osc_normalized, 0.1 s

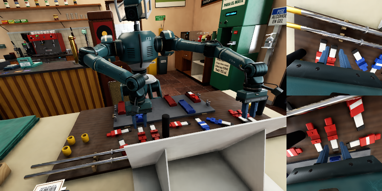R 561 -93 56, 1 0 -100, 0 -100 0, 36. L 626 413 57, 15 0 -99, 1 -100 0, 32. Base. Camera 1054 -136 438, -90 13 -43, 17 98 -7

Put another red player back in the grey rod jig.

[0.000, 0.000, 0.000, 0.000, 0.000, 0.000, 0.35, 0.000, 0.000, 0.000, 0.000, 0.000, 0.000, 0.42, 0.000, 0.000, 0.000]
